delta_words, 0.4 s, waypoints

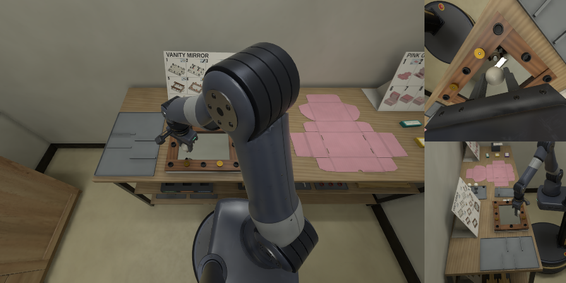R -111 602 352, 1 100 0, -85 1 53, 38. Base. Camera 1515, 0 85 53, 100 0 0

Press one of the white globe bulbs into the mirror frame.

R left 68 down 8 near 50 tipaway 0 close 38 B500500500
